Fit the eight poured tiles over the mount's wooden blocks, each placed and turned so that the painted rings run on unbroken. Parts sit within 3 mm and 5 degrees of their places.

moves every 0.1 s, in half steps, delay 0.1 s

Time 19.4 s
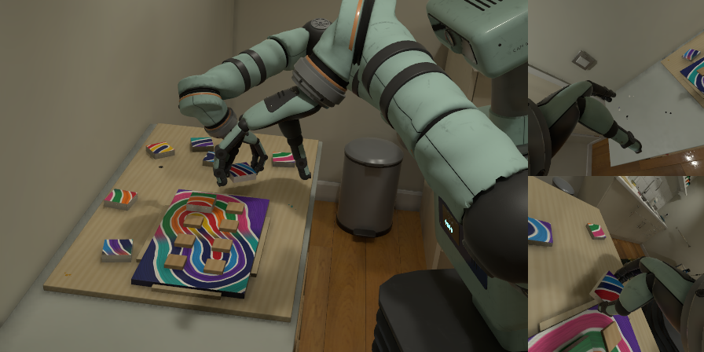C527 R499658558500600501591500541045t513510604i517568605m503568605e534598588 L507593433500600500599500514081t513510603i518411604m503410605e559570370

R486502364498544500500t501525495i500484498
R488500368498544500500m500490498
R490498370498544500500
R492504390498536500500t502524496i499486498m500491498
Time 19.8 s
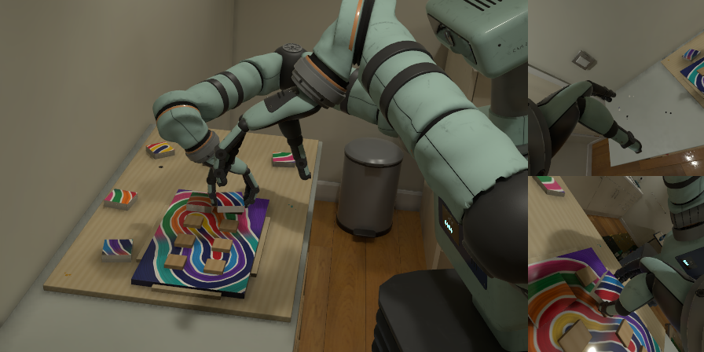C527 R495659529500600501600500509044t512510604i518567606m504568605e521609575 L507593433500600500599500514081t513510603i518411604m503410605e559570370

R497514424496524500500t502523496
R499518456496514502500t502522496i499487498
R500516480498506502500t502520496i500488498m500492498
R502508494t502520497
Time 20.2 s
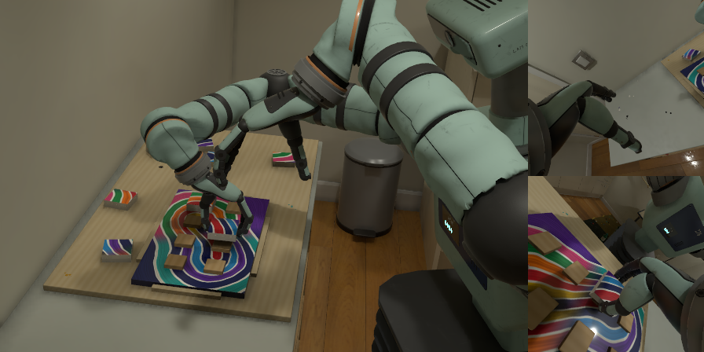C527 R493662511500600500599500489045t512510605i517567606m504568605e515618566 L507593432500600500599500514081t513510603i518411604m503410605e559570370

R502502500t501519497i500489498
Rt501520497
Ri499488499
Rt501522496i499488498
